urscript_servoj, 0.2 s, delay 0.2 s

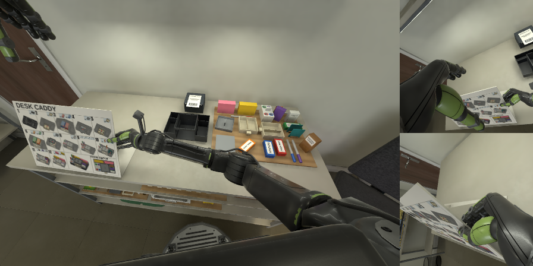R joints 48 -7 -70 73 22 -33 132, 494 295 159, -2 99 -13, 87 -5 -50, 0, tips 15 37 124, 22 51 125, 3 50 125, -12 49 122, -28 49 109. L joints 104 48 -48 94 75 -115 38, 467 285 513, 0 0 -100, -100 0 0, 96, tips 15 12 123, 21 -106 124, 4 -106 125, -13 -107 122, -28 -104 102. Torso joints 453. Base. Head -8 50. Camera 100 -8 617, 63 -9 -77, -14 -99 0
servoj([0.8382, -0.1151, -1.2147, 1.2671, 0.3903, -0.5687, 2.3039]) # right
rq_move(255) # right
set_thumb([0.015, 0.037, 0.124]) # right
set_index([0.022, 0.051, 0.125]) # right
set_middle([0.003, 0.050, 0.125]) # right
set_ring([-0.012, 0.049, 0.122]) # right
set_little([-0.028, 0.049, 0.109]) # right
servoj([1.8210, 0.8350, -0.8338, 1.6471, 1.3161, -2.0122, 0.6555]) # left
rq_move(0) # left
set_thumb([0.015, 0.012, 0.123]) # left
set_index([0.021, -0.106, 0.124]) # left
set_middle([0.004, -0.106, 0.125]) # left
set_ring([-0.013, -0.107, 0.122]) # left
set_little([-0.028, -0.104, 0.102]) # left
set_torso([0.453])
set_base([0.000, 0.000, 0.0000])
set_head([-0.1391, 0.8736])

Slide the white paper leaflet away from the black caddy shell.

servoj([0.9133, -0.1916, -1.2894, 1.1322, 0.3914, -0.5107, 2.3910]) # right
set_thumb([0.017, 0.059, 0.116]) # right
set_index([0.020, 0.039, 0.120]) # right
set_middle([0.004, 0.046, 0.123]) # right
set_ring([-0.012, 0.046, 0.120]) # right
servoj([1.8216, 0.8339, -0.8337, 1.6479, 1.3167, -2.0132, 0.6574]) # left
set_base([0.000, 0.000, -0.0001])
set_head([-0.1383, 0.8716])
